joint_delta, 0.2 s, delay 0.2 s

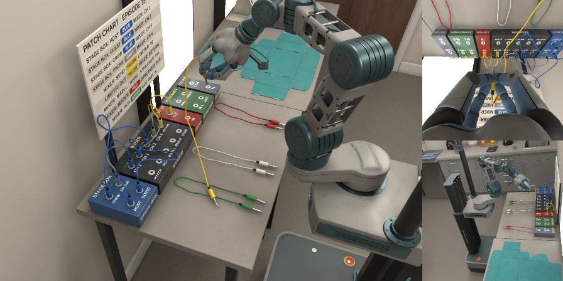R joints -23 67 -23 120 -38 50 -52, 540 -41 1148, 58 0 -82, 58 71 41, 9, tips 0 -8 158, 11 0 158, 0 20 157, -17 0 156. Torso joints 590. Base. Camera 215 845 1758, 24 -69 -68, -94 -35 2

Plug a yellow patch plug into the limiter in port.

R537496533493482457476491t500508495i487500493m500490495r510500496 B500500500
